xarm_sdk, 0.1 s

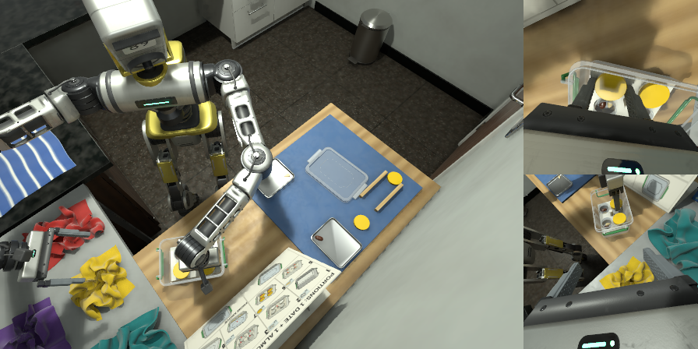R 511 -226 199, -1 71 -71, 100 1 0, 110. L 553 73 43, 0 0 -100, 1 -100 0, 52. Base. Camera 725 230 960, -45 6 -89, 15 99 -1
right.set_servo_cartesian([510.5, -226.4, 198.9, 179.9, -45.0, 90.7])
right.set_gripper_position(850)
left.set_servo_cartesian([553.3, 73.3, 42.6, -179.8, -0.2, 0.8])
left.set_gripper_position(400)
base.move(0.0, 0.0, 0.0)

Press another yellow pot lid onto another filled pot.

left.set_servo_cartesian([553.4, 73.5, 41.3, -179.8, -0.2, 0.7])
left.set_gripper_position(323)
base.move(-0.1, 0.0, 0.0)
